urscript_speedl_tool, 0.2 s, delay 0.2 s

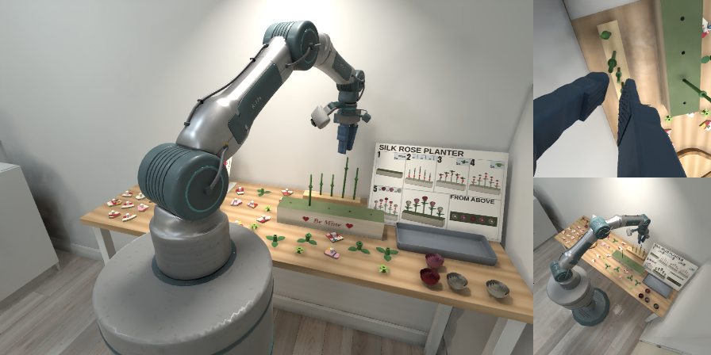R 282 355 1017, -1 100 -1, -76 -2 -65, 17. Base. Camera 600, -1 41 91, 100 2 0

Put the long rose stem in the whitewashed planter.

speedl(in_tool([0.001, -0.003, 0.001, 0.00, 0.00, 0.00]), a=5)
rq_move(207)
set_base([0.000, 0.000, 0.00])
